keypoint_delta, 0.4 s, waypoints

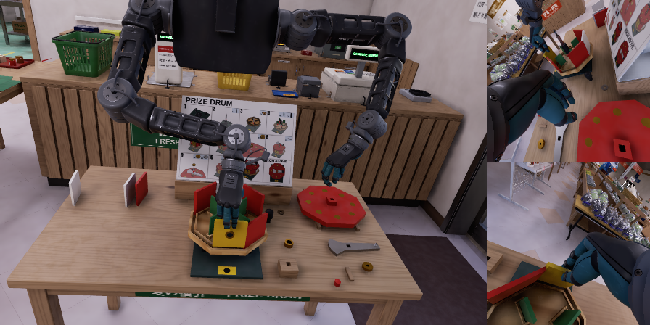R 25 561 706, 2 100 0, -13 0 -99, 3, tips 14 36 125, 24 52 126, 6 55 125, -10 43 56. L 351 544 946, 0 100 0, 85 0 52, 16, tips 15 -31 124, 24 -62 125, 6 -62 125, -10 -40 66. Base. Camera 1516, 5 47 88, 99 -10 0

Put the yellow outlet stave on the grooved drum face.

R501505504497501495499501504t506519493i499495498m499494497r500500500 L499499500502501499501501500t500500500m500500500r500500500 B500500500
